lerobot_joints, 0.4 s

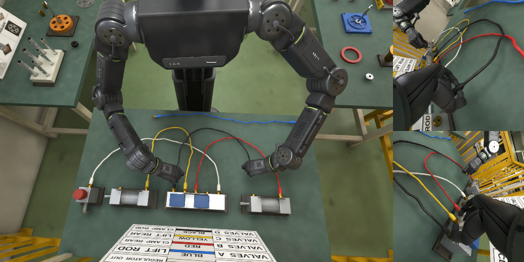R joints 8 28 -26 107 51 -67 -60, 434 -108 112, 26 -2 -96, 10 99 1, 10, tips 15 23 90, 14 56 91, 6 36 62, -8 34 55, -18 33 50. L joints 27 54 -59 90 95 -48 -88, 416 223 55, 17 -2 -99, 11 99 0, 3, tips 15 -28 90, 15 -49 91, 6 -38 52, -9 -35 47, -18 -35 43. Torso joints 891. Base. Camera 546 -10 950, -34 1 -94, 5 100 -1
{"right_j1.pos": 7.5, "right_j2.pos": 27.8, "right_j3.pos": -26.4, "right_j4.pos": 107.3, "right_j5.pos": 51.3, "right_j6.pos": -66.9, "right_j7.pos": -60.3, "right_grip.pos": 13, "right_thumb_x.pos": 14.6, "right_thumb_y.pos": 23.0, "right_thumb_z.pos": 90.5, "right_index_x.pos": 14.4, "right_index_y.pos": 55.7, "right_index_z.pos": 91.4, "right_middle_x.pos": 5.6, "right_middle_y.pos": 36.5, "right_middle_z.pos": 62.0, "right_ring_x.pos": -8.1, "right_ring_y.pos": 34.3, "right_ring_z.pos": 55.3, "right_little_x.pos": -17.6, "right_little_y.pos": 32.9, "right_little_z.pos": 49.9, "left_j1.pos": 26.8, "left_j2.pos": 54.1, "left_j3.pos": -58.7, "left_j4.pos": 90.2, "left_j5.pos": 94.8, "left_j6.pos": -48.4, "left_j7.pos": -88.5, "left_grip.pos": 4, "left_thumb_x.pos": 14.8, "left_thumb_y.pos": -27.7, "left_thumb_z.pos": 89.7, "left_index_x.pos": 15.2, "left_index_y.pos": -49.0, "left_index_z.pos": 91.2, "left_middle_x.pos": 5.6, "left_middle_y.pos": -37.6, "left_middle_z.pos": 52.4, "left_ring_x.pos": -8.7, "left_ring_y.pos": -35.1, "left_ring_z.pos": 47.4, "left_little_x.pos": -18.3, "left_little_y.pos": -34.9, "left_little_z.pos": 42.6, "t1.pos": 890.5, "forward.pos": 0.0, "left.pos": 0.0, "turn_left.pos": 0.0}

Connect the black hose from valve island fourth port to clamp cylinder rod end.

{"right_j1.pos": 7.6, "right_j2.pos": 27.8, "right_j3.pos": -26.4, "right_j4.pos": 107.3, "right_j5.pos": 51.3, "right_j6.pos": -66.9, "right_j7.pos": -60.3, "right_grip.pos": 13, "right_thumb_x.pos": 14.5, "right_thumb_y.pos": 22.9, "right_thumb_z.pos": 90.5, "right_index_x.pos": 14.1, "right_index_y.pos": 55.5, "right_index_z.pos": 91.3, "right_middle_x.pos": 5.6, "right_middle_y.pos": 36.5, "right_middle_z.pos": 62.1, "right_ring_x.pos": -8.1, "right_ring_y.pos": 34.3, "right_ring_z.pos": 54.5, "right_little_x.pos": -17.3, "right_little_y.pos": 32.9, "right_little_z.pos": 49.3, "left_j1.pos": 30.1, "left_j2.pos": 47.2, "left_j3.pos": -57.6, "left_j4.pos": 77.6, "left_j5.pos": 96.8, "left_j6.pos": -51.3, "left_j7.pos": -95.8, "left_grip.pos": 1, "left_thumb_x.pos": 15.6, "left_thumb_y.pos": -35.0, "left_thumb_z.pos": 86.5, "left_index_x.pos": 16.4, "left_index_y.pos": -42.4, "left_index_z.pos": 87.7, "left_middle_x.pos": 5.5, "left_middle_y.pos": -37.6, "left_middle_z.pos": 52.3, "left_ring_x.pos": -8.9, "left_ring_y.pos": -35.2, "left_ring_z.pos": 47.3, "left_little_x.pos": -18.0, "left_little_y.pos": -35.0, "left_little_z.pos": 42.4, "t1.pos": 890.5, "forward.pos": -0.1, "left.pos": 0.0, "turn_left.pos": 0.0}
